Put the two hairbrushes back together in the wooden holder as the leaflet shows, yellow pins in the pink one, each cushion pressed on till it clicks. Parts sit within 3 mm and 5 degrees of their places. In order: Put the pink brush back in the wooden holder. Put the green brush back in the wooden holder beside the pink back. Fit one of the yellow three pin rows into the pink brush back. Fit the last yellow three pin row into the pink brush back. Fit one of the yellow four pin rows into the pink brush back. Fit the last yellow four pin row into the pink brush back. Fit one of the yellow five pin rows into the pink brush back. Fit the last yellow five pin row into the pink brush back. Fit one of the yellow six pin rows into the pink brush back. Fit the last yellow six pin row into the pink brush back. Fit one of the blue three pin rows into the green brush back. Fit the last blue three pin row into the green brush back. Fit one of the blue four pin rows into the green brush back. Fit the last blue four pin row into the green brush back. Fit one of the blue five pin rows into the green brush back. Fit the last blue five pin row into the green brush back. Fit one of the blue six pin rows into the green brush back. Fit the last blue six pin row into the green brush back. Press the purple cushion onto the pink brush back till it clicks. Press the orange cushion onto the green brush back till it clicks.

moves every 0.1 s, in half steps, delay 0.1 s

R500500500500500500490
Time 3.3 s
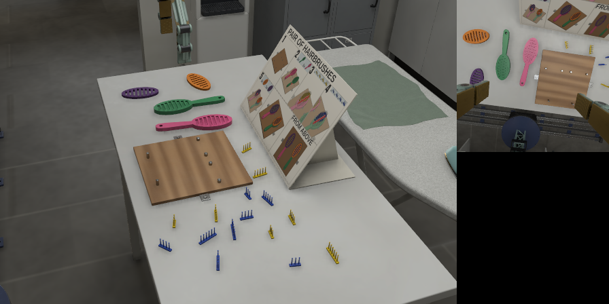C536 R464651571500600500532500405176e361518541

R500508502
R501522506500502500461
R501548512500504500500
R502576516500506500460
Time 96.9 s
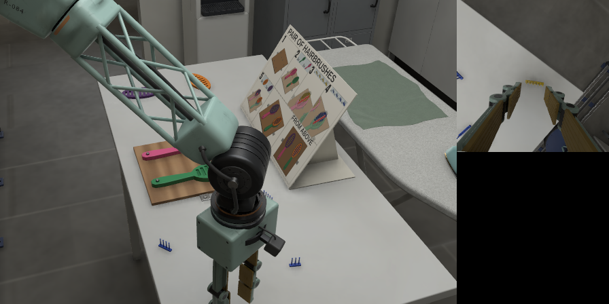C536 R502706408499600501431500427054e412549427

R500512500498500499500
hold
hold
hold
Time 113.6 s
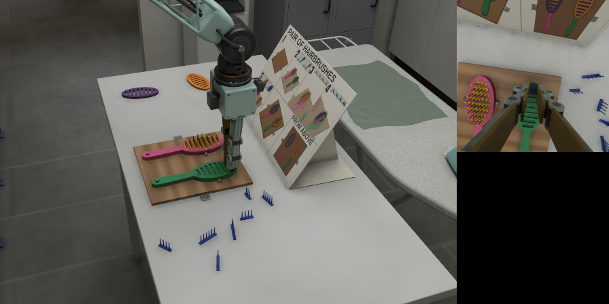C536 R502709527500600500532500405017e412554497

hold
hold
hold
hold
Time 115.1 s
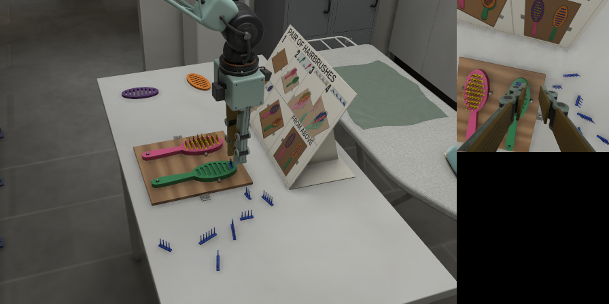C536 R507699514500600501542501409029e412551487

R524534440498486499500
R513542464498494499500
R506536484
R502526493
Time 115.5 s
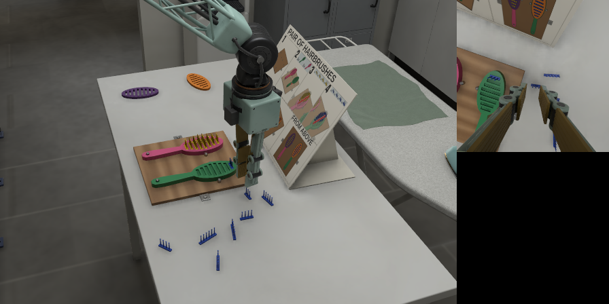C536 R512706503499600501550501413029e417556482

hold
hold
R500500500
hold
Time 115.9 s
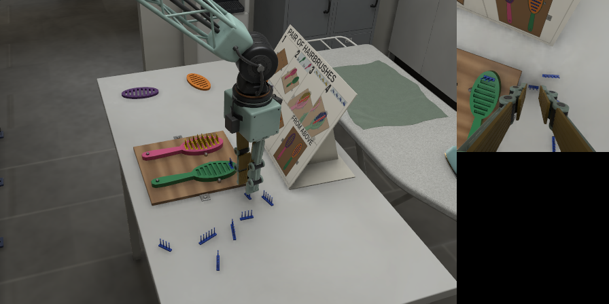C536 R512708503500600500550500413029e417556482

R500504500
R502510500
R504520499500502500500
R502526500
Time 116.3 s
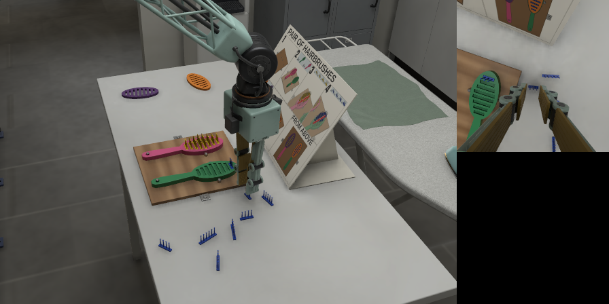C536 R512709502500600500550500413029e418558483

R500524500
R500518500
R500512500
hold
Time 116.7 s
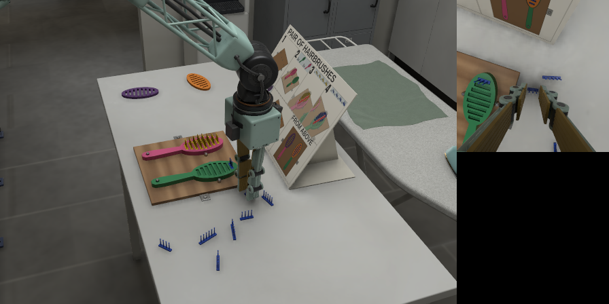C536 R513714502499600500549500413029e420560483

hold
hold
R500500500500500500470
hold
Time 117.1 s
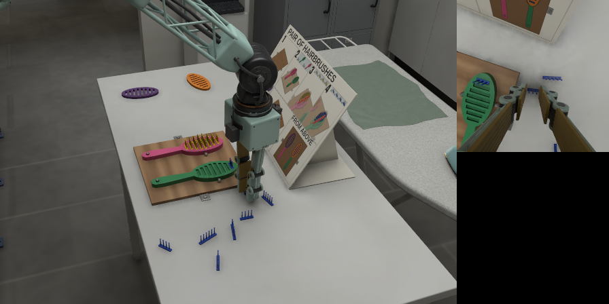C536 R512714502500600500549500413029e420560483

hold
hold
hold
hold
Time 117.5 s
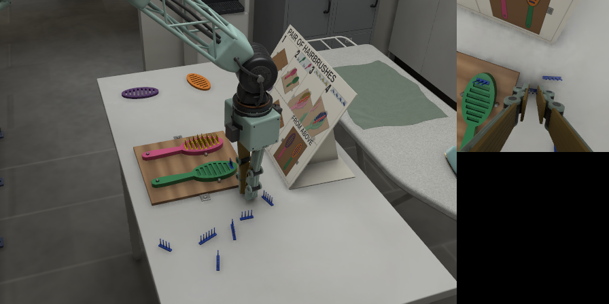C536 R512714502500600500549500413017e420560483

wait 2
R500488500
R500472500
R497446503
R487432507
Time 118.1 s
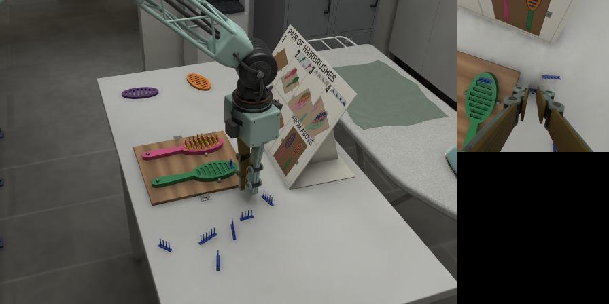C536 R512708503500600500549500413017e417556482

R460440521500506500500
R435460535499512502500
R419482545499516502500
R413494549499516502500
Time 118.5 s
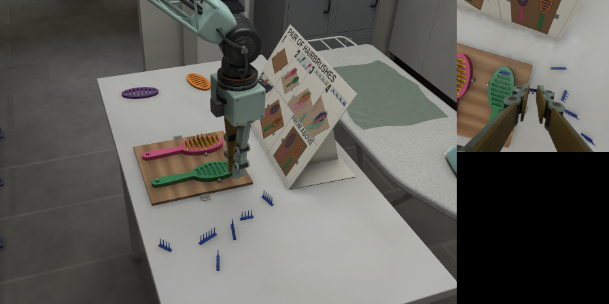C536 R500699509501600500542500409017e407544486

R415502546501516504500
R422506543501514504500
R436514533501510504500
R453520524501506504500
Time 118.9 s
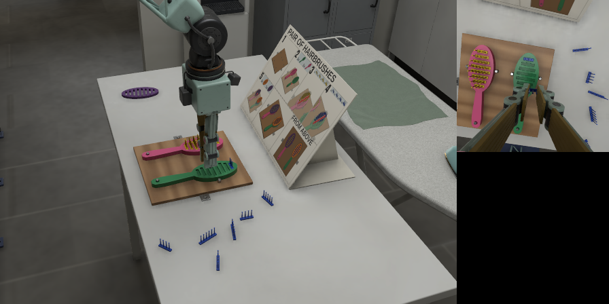C536 R484700518502600500533499406017e399537491

R475522515
R489518507
R498510500
hold
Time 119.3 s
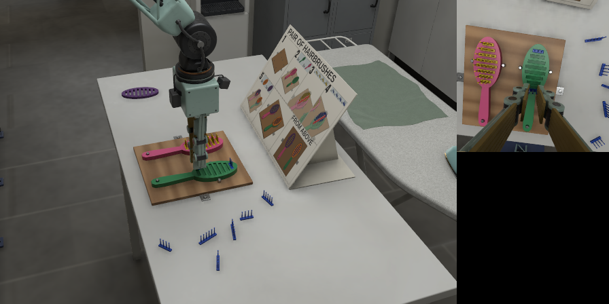C536 R480704519500600500532500405017e399538493

R500500500
hold
hold
hold
R500508500
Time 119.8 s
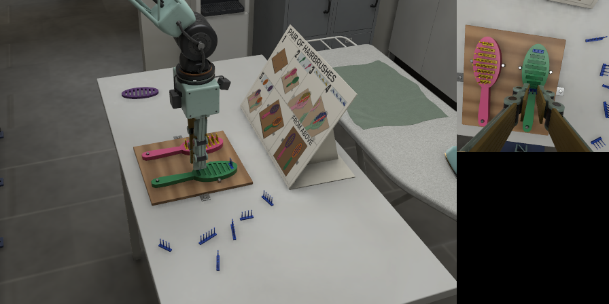C536 R480704519500600500532500405017e399538493

R500516500
R500520500
R500516500
R500510500
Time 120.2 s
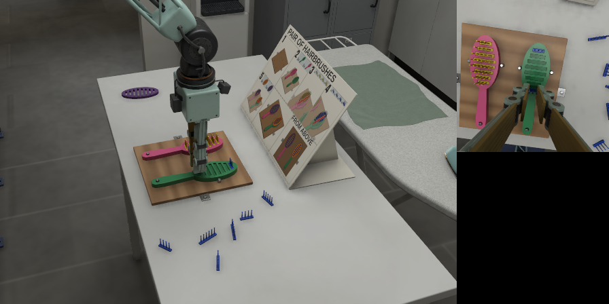C536 R480708519500600500532500405017e401540493

R500508500
R500508500
R500510500
hold
